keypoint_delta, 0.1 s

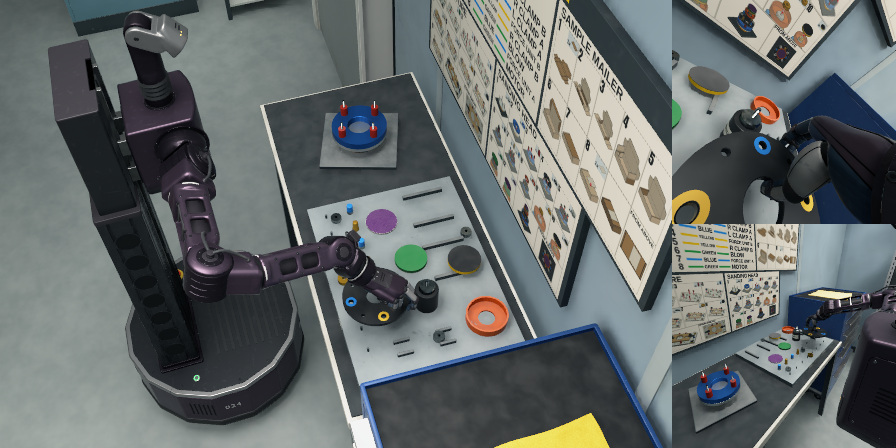R 31 1467 950, 13 99 -3, 95 -14 -27, 44, tips 15 11 104, 20 67 105, 5 67 105, -8 35 47, -18 35 42. Base. Camera 1577, -5 78 62, 100 7 0

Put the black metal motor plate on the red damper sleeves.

R501486520512498495486503507t501531492i498483497m500485496r499501500l500500500 B500500500
